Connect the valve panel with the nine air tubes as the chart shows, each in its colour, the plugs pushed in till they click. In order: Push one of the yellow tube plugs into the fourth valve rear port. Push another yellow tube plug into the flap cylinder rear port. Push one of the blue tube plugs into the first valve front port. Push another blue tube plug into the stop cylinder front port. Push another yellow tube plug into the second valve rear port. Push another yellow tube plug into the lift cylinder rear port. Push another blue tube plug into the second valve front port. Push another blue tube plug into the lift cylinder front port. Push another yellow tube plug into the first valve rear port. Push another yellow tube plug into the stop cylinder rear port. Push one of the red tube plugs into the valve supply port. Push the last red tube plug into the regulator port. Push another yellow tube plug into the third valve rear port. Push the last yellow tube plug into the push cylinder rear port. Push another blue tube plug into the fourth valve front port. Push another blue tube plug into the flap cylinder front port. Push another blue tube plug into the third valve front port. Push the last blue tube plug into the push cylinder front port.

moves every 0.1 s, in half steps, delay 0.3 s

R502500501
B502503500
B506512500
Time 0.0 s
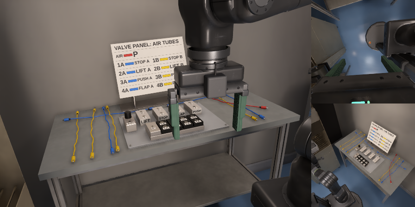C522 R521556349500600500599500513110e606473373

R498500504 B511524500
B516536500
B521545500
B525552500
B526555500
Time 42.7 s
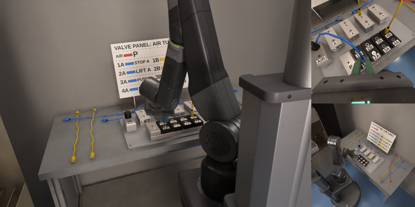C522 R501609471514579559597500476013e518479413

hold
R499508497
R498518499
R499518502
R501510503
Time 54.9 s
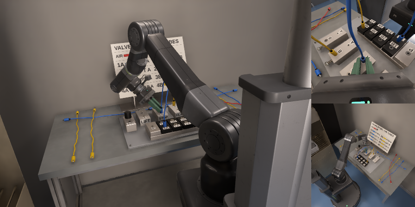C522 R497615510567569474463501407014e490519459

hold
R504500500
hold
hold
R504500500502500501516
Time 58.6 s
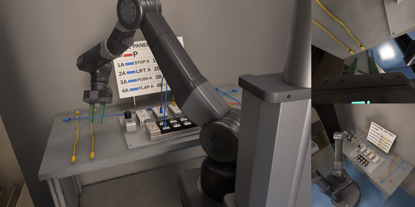C522 R431601455492580441599500486030e488499432

R498558466479474497500
R501552483490486498500
R505536494496494498500
R504518497
R503506499
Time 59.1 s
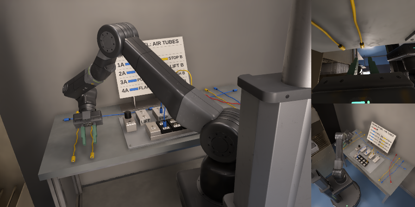C522 R427616441517561423598500522030e470518437

hold
hold
R502510501500502500500
R500522500499504502500
R500526500
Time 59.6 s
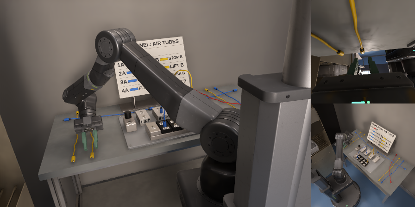C522 R428620441519561423597499523030e467522438

R501524498
R501518498
R503510499
R503502499
hold
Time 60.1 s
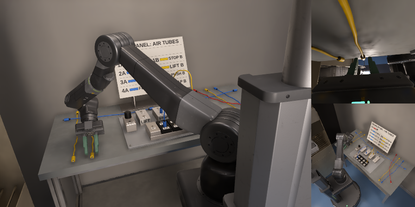C522 R427626441517560422598500521030e466526439

hold
R501498498500500500471
hold
hold
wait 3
R503496499
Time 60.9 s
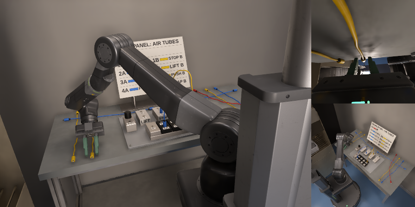C522 R427627441517560422598500521030e465527440

R503490499
R508474497503500499500
R517452497506498501500
R536438495512494503500
R558436490520488505500
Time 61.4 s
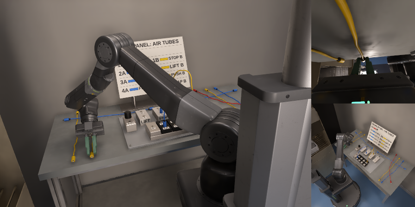C522 R427626441517560422598500521014e465526440

R578438490527482508500
R595440492531478510500
R605446499532474511500
R609454503533472514500
R612464511534470516500
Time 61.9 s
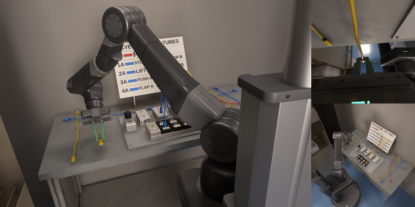C522 R439612440520572433596500529014e477507431

R616470517533468518500
R616476526534466521500
R614482534535466523500
R614486540535470525500
R613492542535472530500
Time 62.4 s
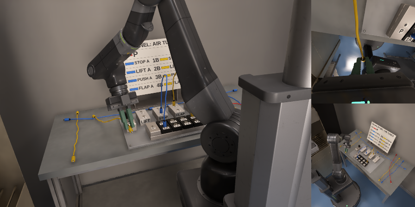C522 R471600442520592467583501555014e503484414

R608500542535476534500
R602510542536480537500
R588516544534486536500
R569516546530490534500
R551512551528494531500
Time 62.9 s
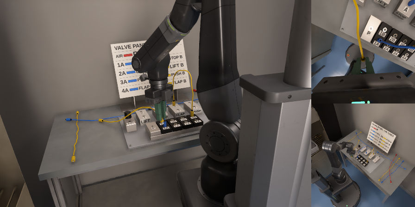C522 R501598453497600501566502575014e533474398

R537508557526496530500
R521502568522498528500
R508498577521500525500
R495502577518500522500
R483514569514498518500
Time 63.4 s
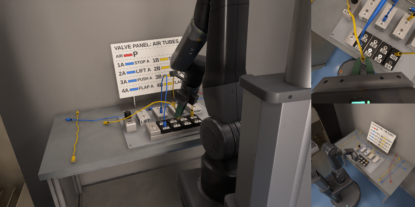C522 R516602467466591525560501580014e540473396

R479526554510498511500
R482532533506500507500
R486528516
R491516505
R496506500
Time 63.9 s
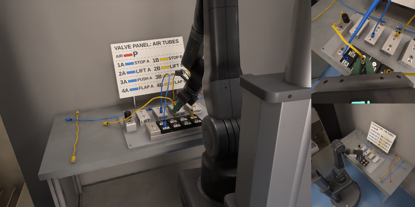C522 R513606484452580535559500581014e539476415

hold
R501500498
hold
hold
hold
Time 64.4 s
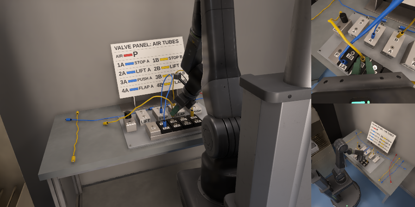C522 R512609486451580536559500580014e538478422

hold
R498500499
hold
hold
R500500500
hold
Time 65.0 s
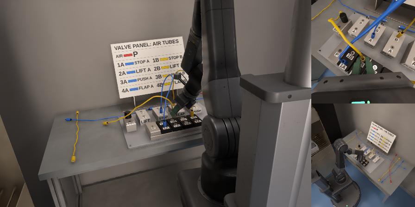C522 R511609486451580536559500580014e538478422

hold
R499506497
R498514499
R498514499
R497510501
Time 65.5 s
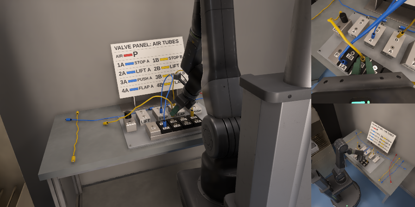C522 R511609486451580536559500580014e538478422

R496506500
R495506502
R495508502
R497514501500500500500
R498520499
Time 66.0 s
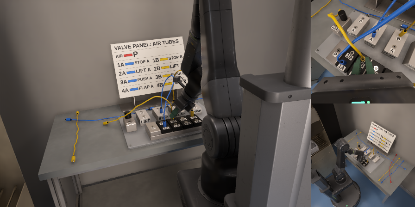C522 R511612486451580536559500580014e538479425

R500526500
R500522500
R500516500
R498510499
R497504501
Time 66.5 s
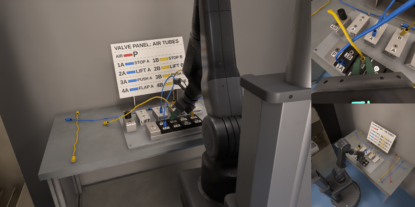C522 R511615486450579537559500580014e538481429

R497502501
hold
hold
R500502500500500500516
hold
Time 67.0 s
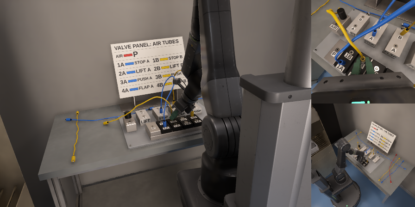C522 R511615486451580536559500580014e538481428

hold
hold
hold
hold
hold
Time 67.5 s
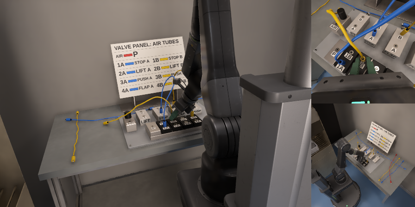C522 R511615486451580536559500580029e538481428

R502492496
R506484492
R518468480499502497500
R531456468496504494500
R538460456492510489500
R541476446487516485500
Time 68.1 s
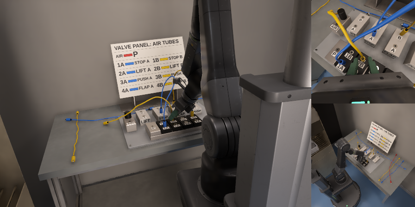C522 R511613486451580536559500580030e538480426

R528488449485520484500
R512494455484522483500
R499494464484524483500
R490490471484524483500
R478482476481528484500
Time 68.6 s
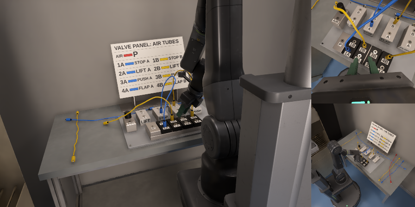C522 R520605474463587533568501573030e539474405

R467474480478532485500
R450464483476540484500
R433456486474548485500
R416452491472554489500
R404454497470558493500
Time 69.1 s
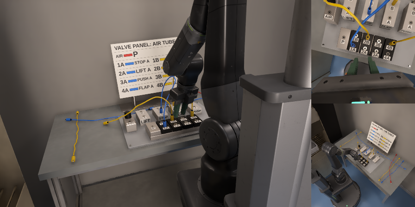C522 R517602467482595525582501557030e539473396

R398460505472562498500
R397466511475566501500
R397474516476568504500
R398482520478568505500
R400492530481568508500
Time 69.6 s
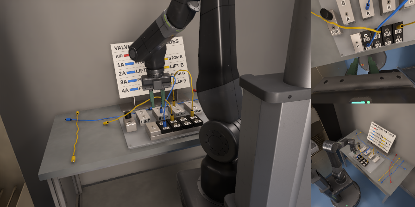C522 R493589464500600502600499507030e531474401

R402502538481568511500
R406510549482568516500
R409518561483568518500
R415528568483568521500
R418536574487566523500
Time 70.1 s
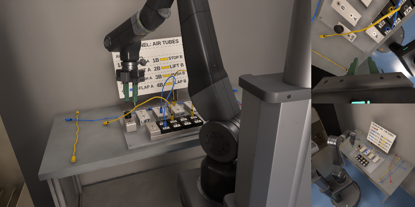C522 R465585471491598485584499446030e516480415

R423540579490566526500
R428546581492566527500
R434554584493566528500
R439560582498562528500
R453568571501552525500
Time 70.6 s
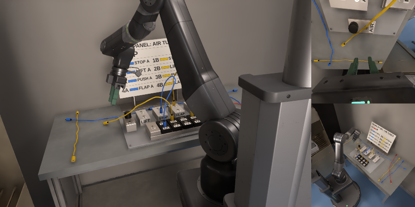C522 R441593489464592485538500407030e504489431

R467572555502542519500
R482564538503528512500
R494550522503514508500
R503530508503506504500
R504514502
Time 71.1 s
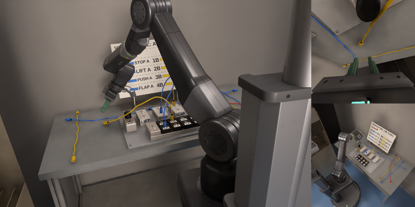C522 R426610508443582506488499401030e496501443

hold
R503500499
hold
hold
hold
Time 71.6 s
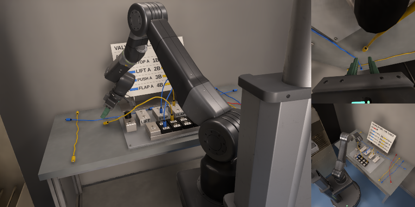C522 R425618511441580511482500402030e493505447

hold
R504496500
R505496498
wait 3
R505512489499510497500
R509526482497516492500
R507530486499512493500
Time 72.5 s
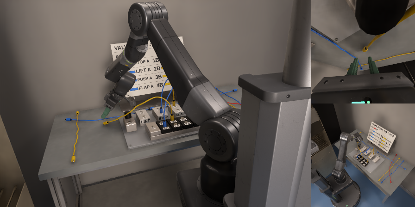C522 R425618511441580511481500402030e493505447

R505530494500506496500
R505522498
R504512497
hold
hold
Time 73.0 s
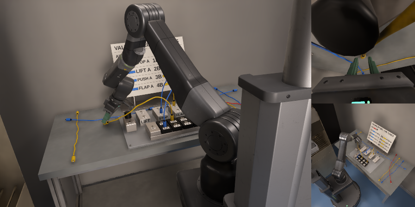C522 R426624509446583515473500404030e490506446

hold
R500498500500500500471
hold
R503498499
hold
hold
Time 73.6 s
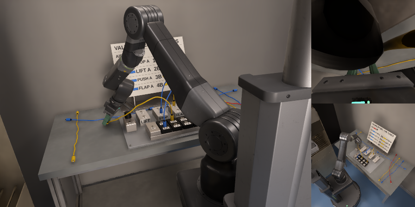C522 R426626509446583515473500404030e490507447

hold
R501494498
R501484498
R504468500499500497500
R511448501496496489500
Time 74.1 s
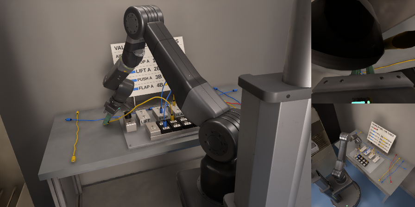C522 R426626509446583515473500404014e490507447

R521440503494492475500
R534442507492490461500
R556448513490492451500
R580446518489496444500
R598446522488498441500
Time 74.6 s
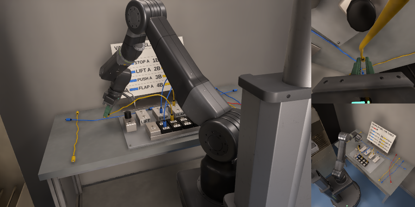C522 R429615510457590510477500403014e492503443

R606452528487500439500
R608462529486502436500
R603472525487502434500
R584488515487502439500
R553512505488504446500
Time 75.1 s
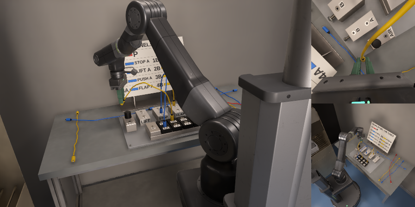C522 R452602516508600498479500402014e492504444

R532534498490504460500
R525550494495502478500
R523546493498502490500
R517530492499500497500
R507516494
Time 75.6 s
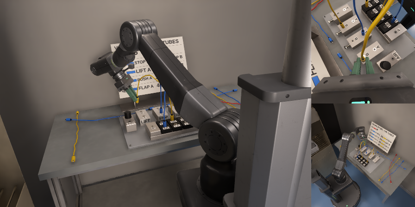C522 R468604519551585487476500403014e484518453

hold
hold
hold
R503508499
R504518500
R504516500
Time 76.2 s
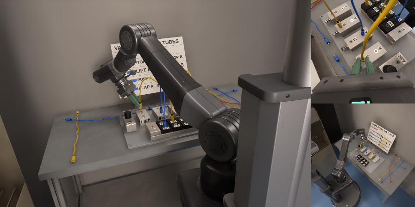C522 R471610518553584487476500403014e483521455

R505508498
R507504494
R509504495
R508508497501500498500
R504512497
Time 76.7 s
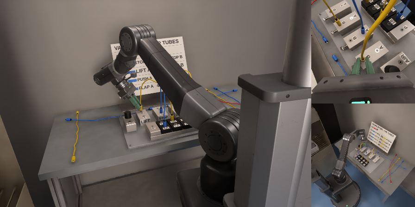C522 R471614518553584486476500403014e483522456

R501520498
R501528498
R501526498
R503518499
R504512497
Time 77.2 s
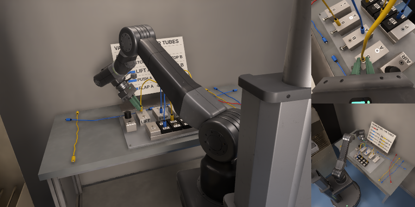C522 R472615518554583487476501403014e482523456

R504504497
R504502497
hold
hold
R504502497499500502518
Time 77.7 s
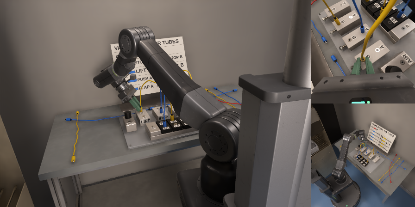C522 R471616518555583487476501403014e482523456

hold
hold
hold
hold
hold
R500494500
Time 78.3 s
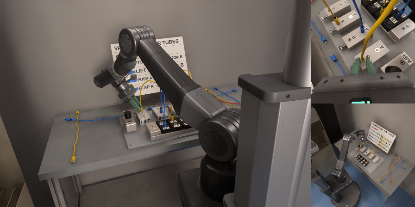C522 R471616518554583487476500403028e482523456

R495488502
R483470503501500503500
R469446505500500504500
R449428509502498510500
R432428512505494518500
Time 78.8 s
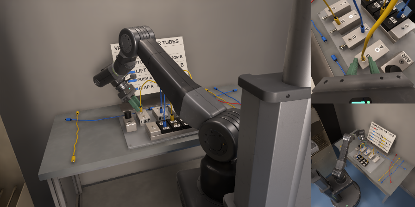C522 R470615518554583487476500403032e482523456

R414438513508492530500
R401454513509490542500
R388470513509490551500
R377482513508490557500
R367492510508488559500
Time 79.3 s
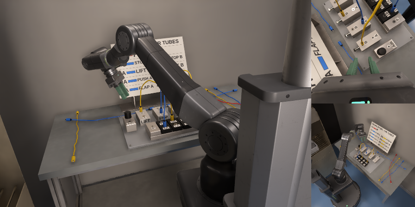C522 R452598521538592493481500402032e481520452

R362500510507488561500
R362510510505488560500
R366516507504490562500
R370522507504490562500
R374530509502492561500
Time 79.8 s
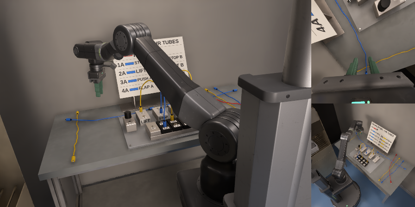C522 R417595525487599501491500400032e479520450

R381538512500492560500
R391546510499492557500
R410552508501494549500
R432560503500494538500
R458558500500496524500
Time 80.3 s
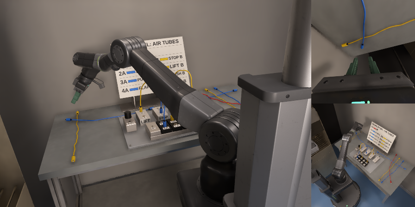C522 R382603528438578499501499400032e474531455

R480554500500498513500
R494540499501500507500
R500524500
R502510496499500502500
hold
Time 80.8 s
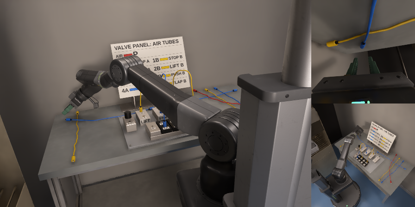C522 R368618528421561496505500400032e470549461

hold
hold
R507492499
R513484500
R519474498500504500500
R520468496500508500500
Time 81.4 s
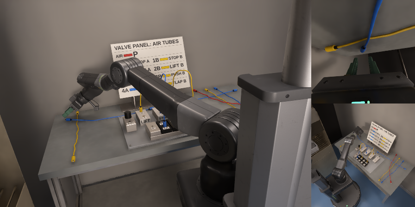C522 R368620528420560496505500400032e470551461

R514464493500512500500
R508474493500516500500
R503508495500512500500
R501538498
R500540500
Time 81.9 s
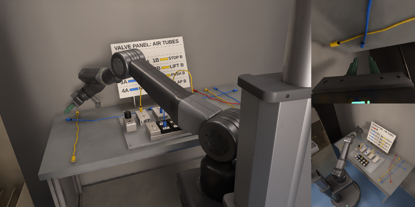C522 R371614528420560500499500400032e472541459

R502520501
hold
R504498497
hold
hold
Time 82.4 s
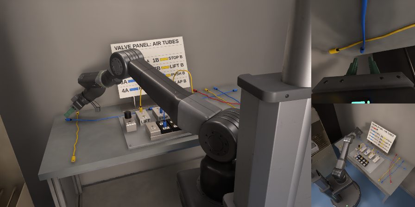C522 R371620528420560504494500400032e471542459

R501508498500502500500
R501520498
R501528498
R503526499
R503518499
R503508499
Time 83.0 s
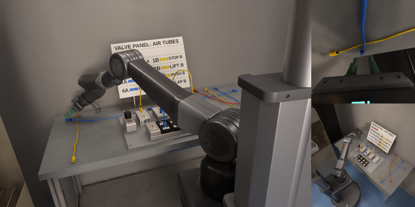C522 R371622527420560505493499400032e471544459

hold
hold
hold
R503498499501500498469
hold
